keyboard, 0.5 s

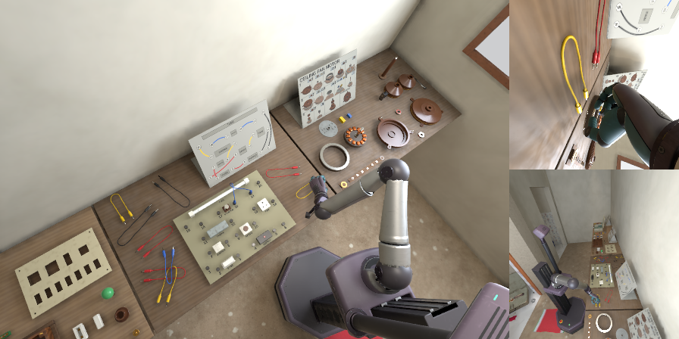R 467 1284 502, 65 59 48, -60 0 80, 8, tips 18 30 107, 18 64 108, 6 43 74, -10 40 66, -22 39 60. Base. Camera 1323, 8 91 40, 100 -9 0

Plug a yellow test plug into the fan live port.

> f15 s1
